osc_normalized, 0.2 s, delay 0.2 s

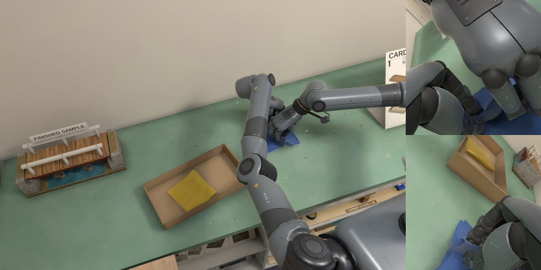R 579 -46 48, 11 1 -99, 7 100 2, 1, tips 17 38 122, 24 55 124, 6 57 124, -13 54 122. L 659 -58 52, -4 0 -100, 11 99 0, 0, tips 16 -35 125, 24 -50 125, 6 -52 126, -13 -48 121. Camera -50 464 1027, 60 -19 -77, -38 -92 -7

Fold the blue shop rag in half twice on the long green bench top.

[-0.003, -0.001, 0.035, 0.000, 0.000, 0.000, 1.00, 0.000, 0.000, 0.000, 0.000, 0.000, 0.000, 0.000, -0.007, 0.002, 0.000, 0.000, 0.000, -0.001, 0.004, 0.032, 0.000, 0.000, 0.000, 1.00, 0.000, 0.000, 0.000, 0.000, 0.000, 0.000, 0.000, 0.000, 0.000, 0.000, 0.000, 0.000]
